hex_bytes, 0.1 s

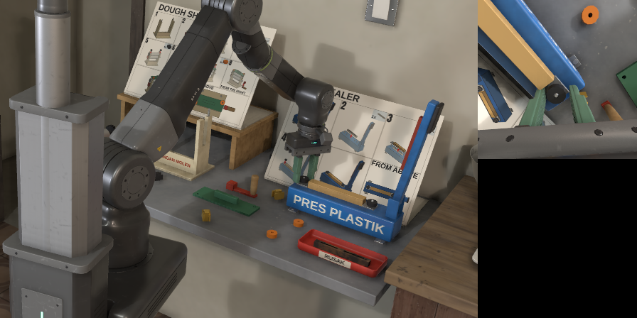R 244 783 1689, 0 100 0, -90 0 -43, 32. Base. Camera 866, 4 40 91, 100 -10 0

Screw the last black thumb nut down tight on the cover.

8017FF8057FF8005CDA688007FE7FD
